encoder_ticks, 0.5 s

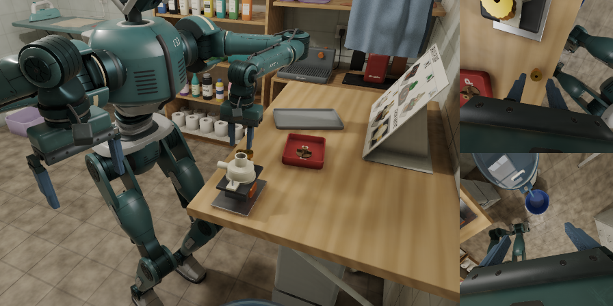R joints 114 75 -90 107 -77 110 -145, 381 -381 214, 0 0 -100, 0 -100 0, 110. L joints 91 33 -91 122 91 -89 18, 344 82 66, 0 0 -100, -95 -32 1, 41. Torso joints 359. Base. Camera 857 -560 560, -55 64 -54, 76 65 0
3347,2904,1023,3269,1176,3302,393,110,3088,2427,1009,3440,3083,1039,2247,41,359,0,0,2048

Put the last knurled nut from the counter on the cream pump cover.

3347,2904,1023,3269,1176,3302,393,110,3059,2426,986,3437,3040,1060,2246,36,359,0,0,2048
